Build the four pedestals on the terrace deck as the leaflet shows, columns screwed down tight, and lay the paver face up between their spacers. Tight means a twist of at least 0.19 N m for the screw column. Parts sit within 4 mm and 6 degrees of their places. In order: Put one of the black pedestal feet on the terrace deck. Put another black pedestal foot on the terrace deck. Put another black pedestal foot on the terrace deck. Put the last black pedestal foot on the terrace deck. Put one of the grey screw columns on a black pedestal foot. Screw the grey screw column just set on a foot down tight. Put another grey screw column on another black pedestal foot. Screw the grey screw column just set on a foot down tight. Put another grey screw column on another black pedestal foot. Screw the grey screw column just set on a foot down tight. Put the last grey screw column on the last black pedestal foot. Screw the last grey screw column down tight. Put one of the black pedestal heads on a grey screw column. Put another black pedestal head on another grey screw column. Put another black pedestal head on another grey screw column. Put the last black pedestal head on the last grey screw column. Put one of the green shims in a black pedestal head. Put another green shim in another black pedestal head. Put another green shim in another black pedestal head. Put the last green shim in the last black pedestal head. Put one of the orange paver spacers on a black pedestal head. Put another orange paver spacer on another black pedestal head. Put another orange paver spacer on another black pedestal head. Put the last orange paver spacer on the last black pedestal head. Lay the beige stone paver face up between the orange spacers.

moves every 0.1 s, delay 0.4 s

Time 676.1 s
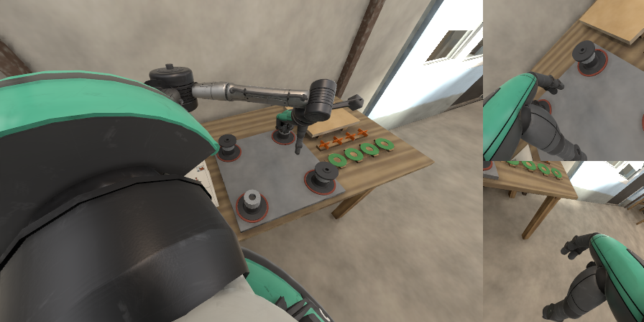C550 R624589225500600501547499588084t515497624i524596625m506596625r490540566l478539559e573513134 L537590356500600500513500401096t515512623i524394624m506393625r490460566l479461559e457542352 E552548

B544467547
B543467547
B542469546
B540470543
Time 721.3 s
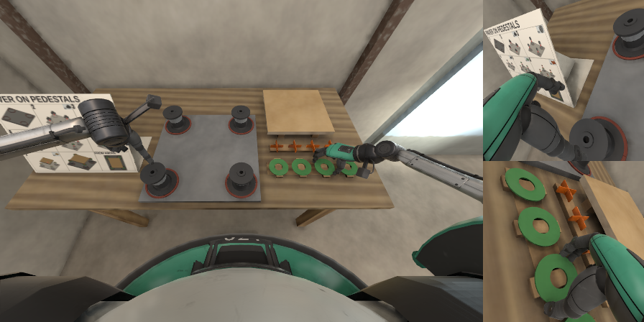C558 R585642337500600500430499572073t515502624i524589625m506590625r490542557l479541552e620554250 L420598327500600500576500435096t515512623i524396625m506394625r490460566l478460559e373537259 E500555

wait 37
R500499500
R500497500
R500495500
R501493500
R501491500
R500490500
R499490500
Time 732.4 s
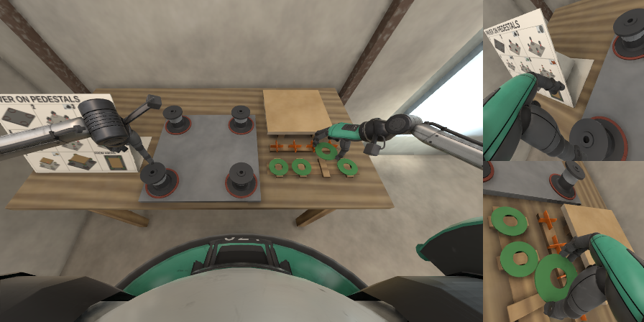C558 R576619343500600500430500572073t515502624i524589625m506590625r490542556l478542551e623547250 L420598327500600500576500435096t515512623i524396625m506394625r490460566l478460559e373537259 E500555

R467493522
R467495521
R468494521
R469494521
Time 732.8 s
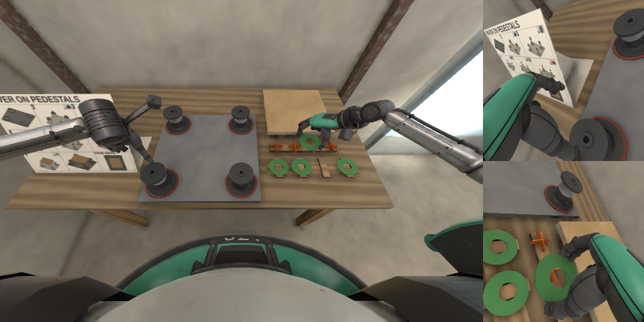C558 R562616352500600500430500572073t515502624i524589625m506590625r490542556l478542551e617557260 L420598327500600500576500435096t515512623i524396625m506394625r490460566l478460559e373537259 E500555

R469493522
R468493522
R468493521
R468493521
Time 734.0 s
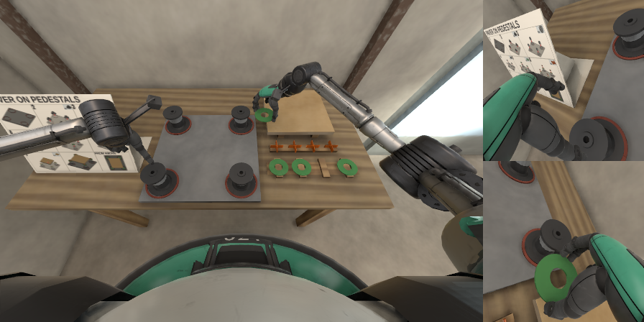C558 R520609380499600499430500571073t515502624i524589625m506590625r490542556l478542551e584565292 L420598327500600500576500435096t515512623i524396625m506394625r490460566l478460559e373537259 E500555

R471506518
R476508516
R486512510
R494515504
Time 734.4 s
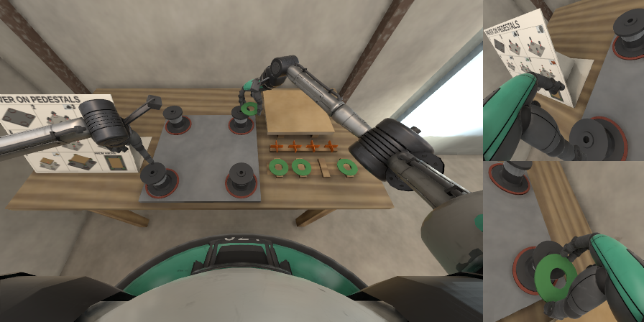C558 R507609389499600499430500571073t515502624i524589625m506590625r490542556l478542551e569562300 L420598327500600500576500435096t515512623i524396625m506394625r490460566l478460559e373537259 E500555

R499513501
R501508500
R501503500
hold
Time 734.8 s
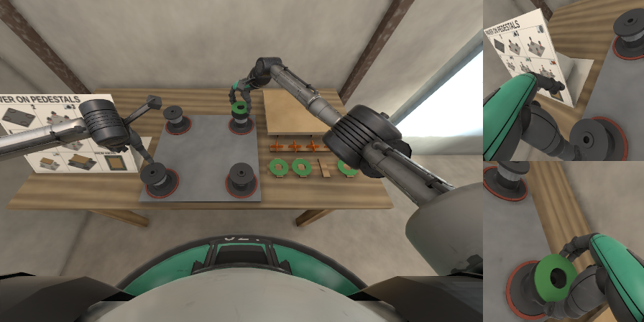C558 R498613395500600499430500571073t515502624i524589625m506590625r490542556l478542551e554557304 L421598327500600500576500435096t515512623i524396625m506394625r490460566l478460559e373537259 E500555

R500500500
hold
hold
hold
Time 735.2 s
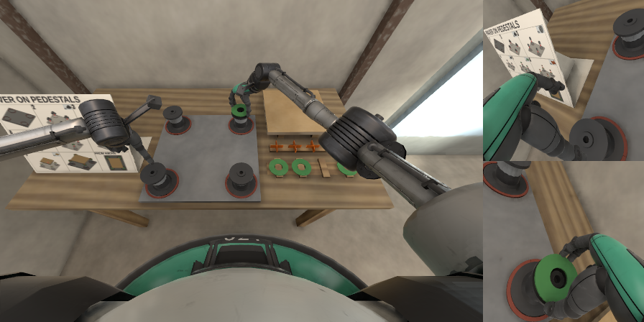C558 R498616395500600500430500571073t515502624i524589625m506590625r490542556l478542551e552558304 L420598327500600500576500435096t515512623i524396625m506394625r490460566l478460559e373537259 E500555

hold
Rt502514501i499493500r500501500
hold
R500500499
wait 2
R500499500
hold
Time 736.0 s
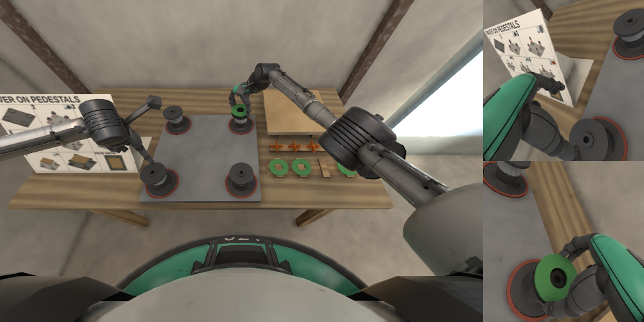C558 R498616395500600500430500571073t516502625i524589625m506590625r490543556l478542551e552558304 L420598327500600500576500435096t515512623i524396625m506394625r490460566l478460559e373537259 E500555

Rt500514500
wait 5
Rt499513500
hold
hold
hold
hold
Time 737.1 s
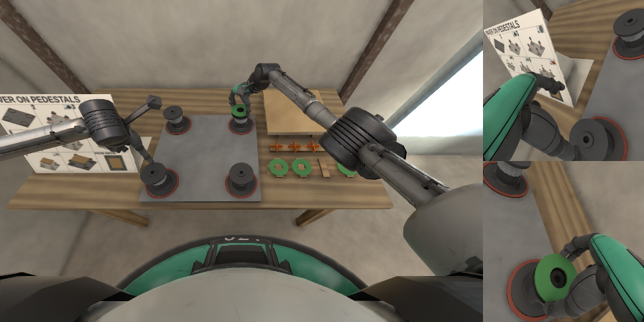C558 R498616395500600500430500571073t516502625i524590625m506590625r490543556l478542551e552558304 L420598327500600500576500435096t515512623i524396625m506394625r490460566l478460559e373537259 E500555

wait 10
Rt502514500
hold
hold
hold
hold
hold
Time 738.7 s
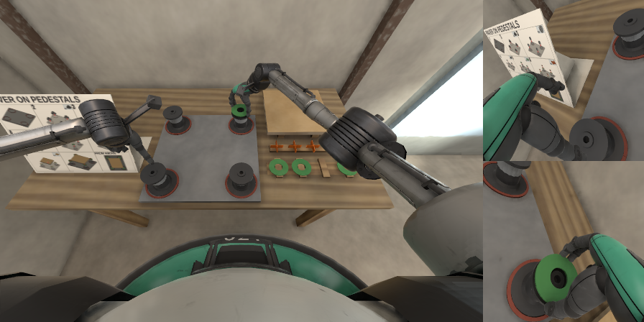C558 R498616395500600500430500571073t514502624i524589625m506590625r490543556l478542551e552558304 L420598327500600500576500435096t515512623i524396625m506394625r490460566l478460559e373537259 E500555

hold
Rt500513500
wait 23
Rt499514500i500493500
hold
hold
hold
Rt502513500
hold
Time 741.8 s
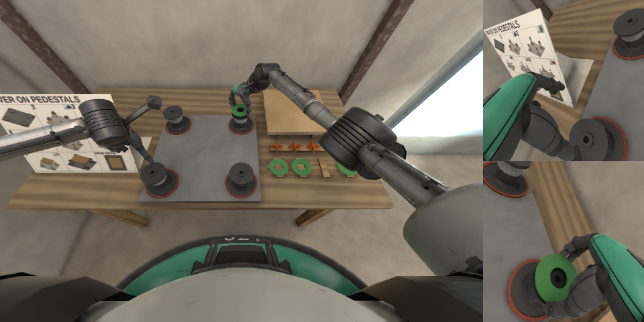C558 R498616395500600500430500571073t515502624i524589625m506590625r490543556l478542551e552558304 L420598327500600500576500435096t515512623i524396625m506394625r490460566l478460559e373537259 E500555

hold
hold
hold
hold
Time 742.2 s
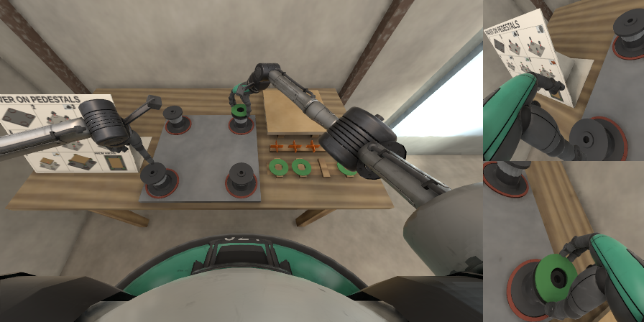C558 R498616395500600500430500571073t514502624i524589625m506590625r490543556l478542551e552558304 L420598327500600500576500435096t515512623i524396625m506394625r490460566l478460559e373537259 E500555

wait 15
R500500500
hold
R500501501
R501503501501500499500
R501504501
R501504500
R500502500t502514501i499493500
hold
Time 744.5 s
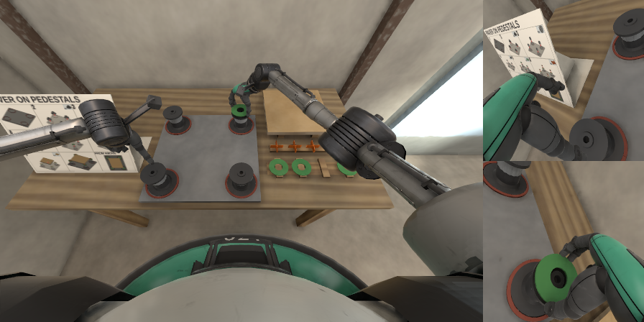C558 R498617395500600500430500571073t514502624i524589625m506590625r490543556l478542551e551558304 L420598327500600500576500435096t515512623i524396625m506394625r490460566l478460559e373537259 E500555

R500501500
hold
hold
hold
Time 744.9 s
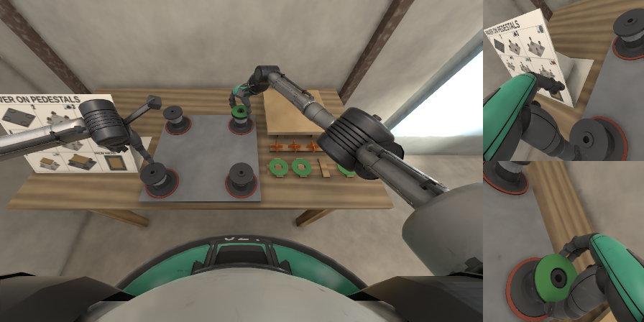C558 R498618395500600501430500571073t515502624i524589625m506590625r490543556l478542551e551558304 L420598327500600500576500435096t515512623i524396625m506394625r490460566l478460559e373537259 E500555

hold
hold
hold
Rt500513500
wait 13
Rt499513500
hold
hold
hold
hold
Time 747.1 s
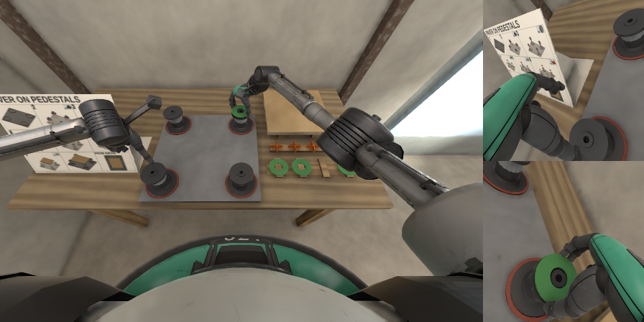C558 R498618395500600501430500571073t515502624i524590625m506590625r490543556l478542551e551558304 L420598327500600500576500435096t515512623i524396625m506394625r490460566l478460559e373537259 E500555

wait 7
Rt501514500m500494499
hold
hold
hold
hold
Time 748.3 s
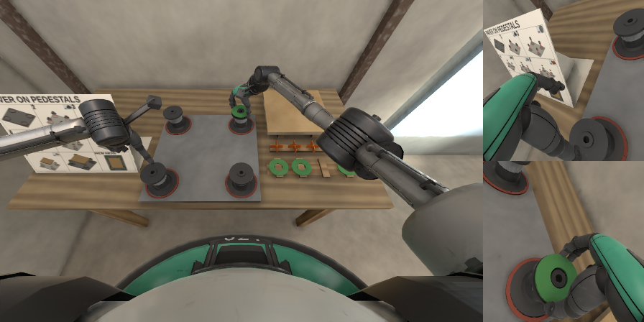C558 R498618395500600501430500571073t514502624i524589625m506590625r490543556l478542551e551558304 L420598327500600500576500435096t515512623i524396625m506394625r490460566l478460559e373537259 E500555

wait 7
Rt502513501
hold
hold
hold
hold
R501501500
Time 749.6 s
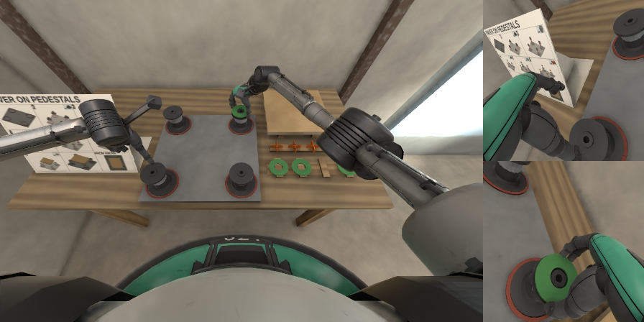C558 R498618395500600501430500571073t515502624i524590625m506590625r490543556l478542551e551558304 L420598327500600500576500435096t515512623i524396625m506394625r490460566l478460559e373537259 E500555

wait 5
Rt500507500i500496500m500497500
Rt499500500i500499500m500499500
Rt500499500i500501500m500501500
Rt500499500i500502500m500502500
Rt500498500i500503500m500503500
Rt500498500i500503500m500503500
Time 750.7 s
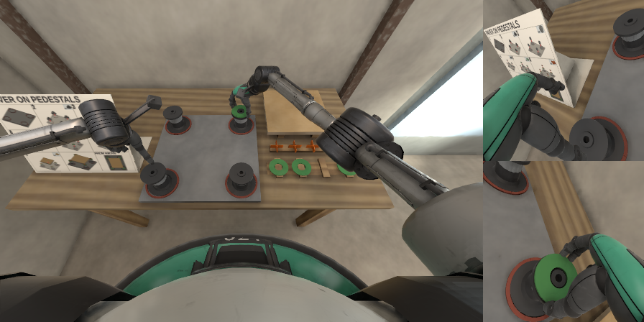C558 R498618395500600501430500571073t515502625i524590625m506590625r490543556l478542551e551558304 L420598327500600500576500435096t515512623i524396625m506394625r490460566l478460559e373537259 E500555

Rt500492500i499510500m500509500r500500503l500499503
Rt500489499i499515499m500513501r500499504
Ri499510499m500511500r500498507l501498506
Rl500499504
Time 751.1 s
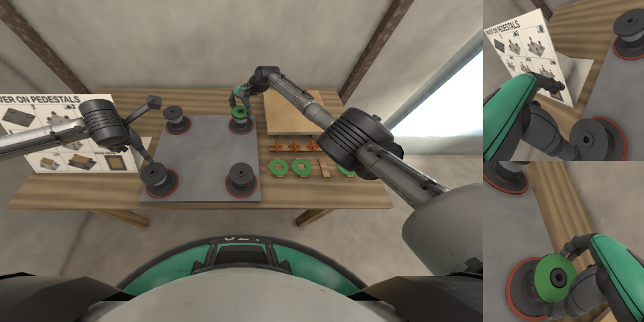C558 R498619395500600501430500571077t515500624i524592625m506592625r490543556l478542551e551559304 L420598327500600500576500435096t515512623i524396625m506394625r490460566l478460559e373537259 E500555

Rr500501503l500500503
Rr500500502l500500502
Rr500500502
Rr500499502
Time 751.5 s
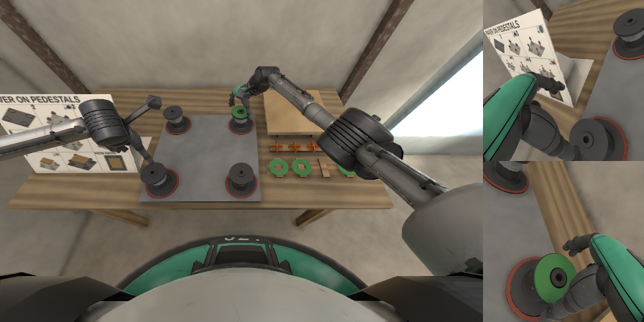C558 R498619395500600501430500571096t515489623i524607624m506605626r490541560l478540554e551559304 L420598327500600500576500435096t515512623i524396625m506394625r490460566l478460559e373537259 E500555

Rl500500501
Rr500499501
hold
Rl501499501
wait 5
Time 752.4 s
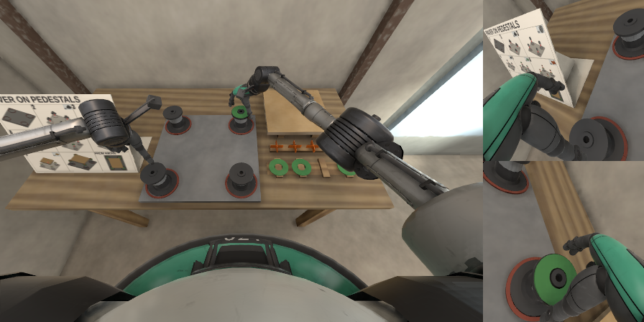C558 R498619395500600501430500571096t515488623i523606624m506607625r490540566l479539560e551558304 L420598327500600500576500435096t515512623i524396625m506394625r490460566l478460559e373537259 E500555

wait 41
R500497500
R500493499
R500487500
R501482500
R503478499499500501500
R508477497e518495502
R518483491
R529491484
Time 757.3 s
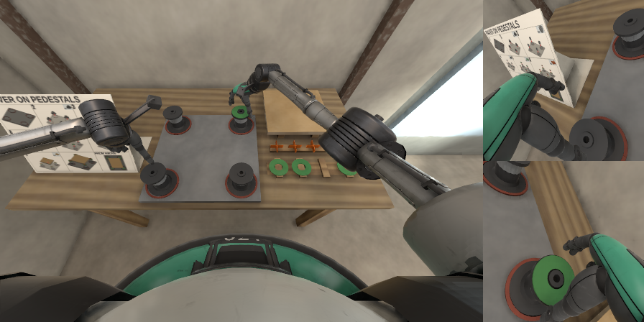C558 R498616395501600501430500571096t515488623i523606624m506607625r490540566l479539560e552558304 L420598327500600500576500435096t515512623i524396625m506394625r490460566l478460559e373537259 E500555

R537498480
R540501479
R540503478
R540503478
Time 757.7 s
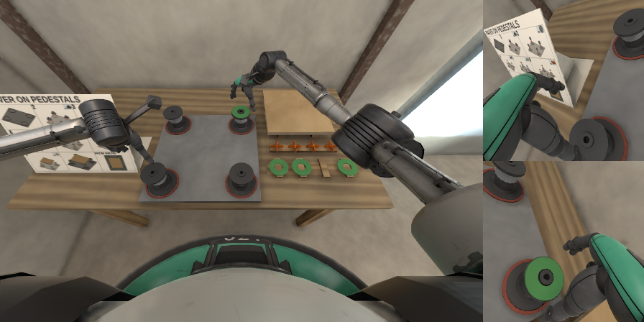C558 R502607394500600500430500572096t515488623i523606624m506607625r490540566l479539560e561557304 L420598327500600500576500435096t515512623i524396625m506394625r490460566l478460559e373537259 E500555

R540504479
R541504479
R541504480
R541503480e532496477
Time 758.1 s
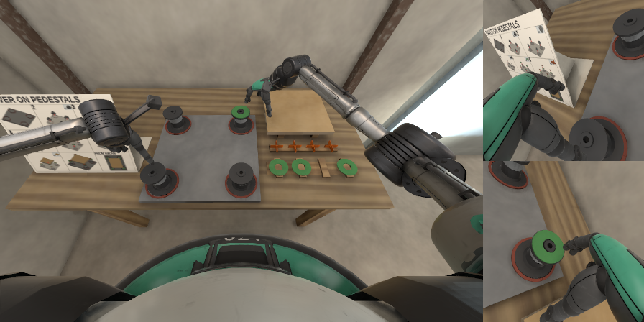C558 R518607385500600501430499572096t515488623i523606624m506607625r490540566l479539560e579563296 L420598327500600500576500435096t515512623i524396625m506394625r490460566l478460559e373537259 E500555

R540502479
R539502478
R539503478
R539503479
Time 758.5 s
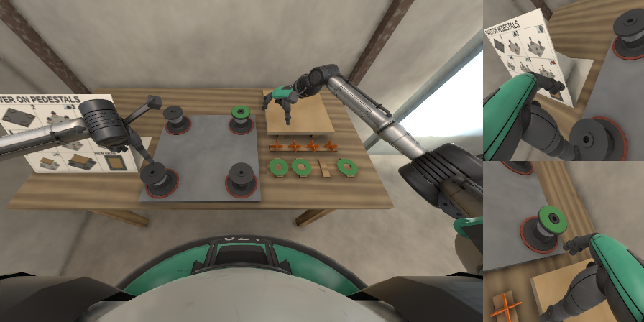C558 R535609376500600501430499572096t515488623i523606624m506607625r490540566l479539560e593565286 L420598327500600500576500435096t515512623i524396625m506394625r490460566l478460559e373537259 E500555

R540503478
R541502478
R542502479
R541502479
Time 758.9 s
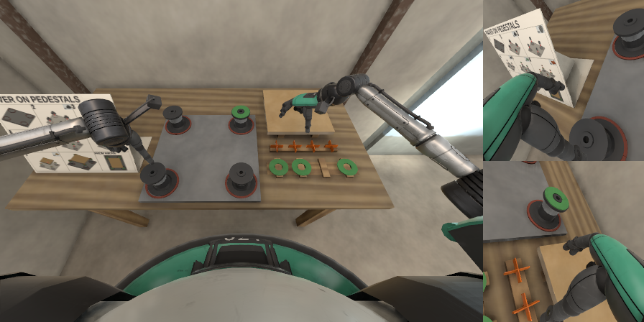C558 R552610366500600501430499572096t515488623i523606624m506607625r490540566l479539560e606562275 L420598327500600500576500435096t515512623i524396625m506394625r490460566l478460559e373537259 E500555

R540502479
R540503479
R541503478
R541503478
